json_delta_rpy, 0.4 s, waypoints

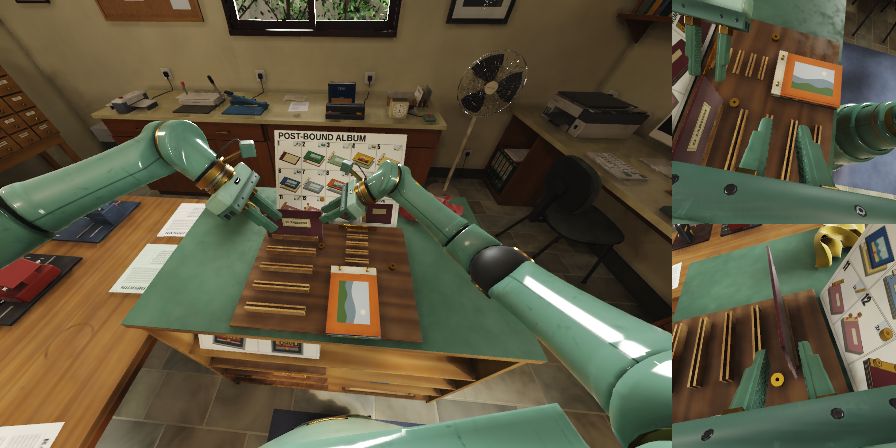R 593 -36 131, 16 78 -61, 98 -20 0, 31. L 480 84 230, -13 -61 -79, -98 20 1, 26. Base. Head -7 46. Camera 125 -10 570, 69 -8 -72, -12 -99 0

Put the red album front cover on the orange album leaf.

{"right": {"position": {"x": 3.9, "y": 19.5, "z": -14.9}, "rotation": {"roll": 0.1, "pitch": -0.3, "yaw": -0.2}}, "left": {"position": {"x": -0.1, "y": -0.1, "z": 0.0}}, "base": {"forward": 0.0, "left": -0.1, "turn_left": 0.0}, "head": {"pan": 0.0, "tilt": 0.1}}
